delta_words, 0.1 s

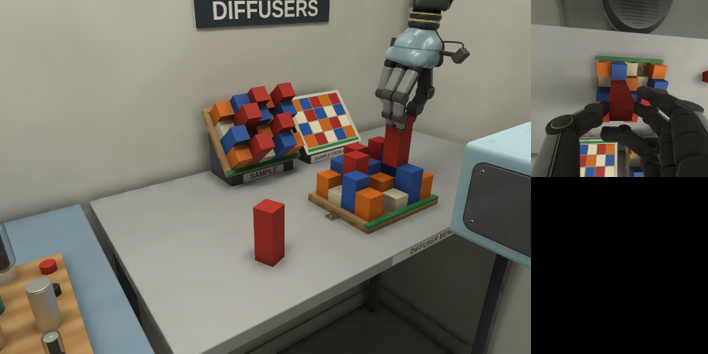R 291 221 824, -10 100 2, -82 -7 -56, 34, tips 0 -27 176, 30 37 178, 0 30 180, -30 -17 149. Base. Camera 1286, -1 40 92, 100 2 0

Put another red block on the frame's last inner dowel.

R right 1 down 4 close 15t500509497i500499500m500485496r500500499
